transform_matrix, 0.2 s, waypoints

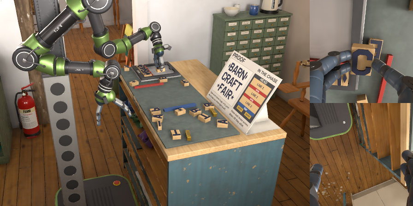R 108 -225 96, 27 -3 -96, 96 -11 27, 126, tips 0 -75 146, 12 74 147, -12 74 147. L 497 305 92, 7 1 -100, 3 -100 -1, 30, tips 0 25 145, 12 -23 146, -12 -23 146. Base. Camera -96 -1567 876, 25 85 -47, 96 -29 -1
right matrix: 0.117 0.956 0.269 0.108 0.993 -0.112 -0.032 -0.225 0.000 0.270 -0.963 0.096; gripper: 0.126; thumb: 0.000 -0.075 0.146; index: 0.012 0.074 0.147; middle: -0.012 0.074 0.147
left matrix: 0.997 0.034 0.075 0.497 0.034 -0.999 0.011 0.305 0.075 -0.009 -0.997 0.092; gripper: 0.030; thumb: 0.000 0.025 0.145; index: 0.012 -0.023 0.146; middle: -0.012 -0.023 0.146
base: 0.000 0.000 0.000

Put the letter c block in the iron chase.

right matrix: 0.117 0.956 0.268 0.108 0.993 -0.113 -0.031 -0.226 0.001 0.270 -0.963 0.096
left matrix: 0.999 0.034 0.010 0.501 0.034 -0.999 0.007 0.322 0.010 -0.007 -1.000 0.082; gripper: 0.016; thumb: 0.000 0.015 0.142; index: 0.012 -0.015 0.144; middle: -0.012 -0.015 0.144
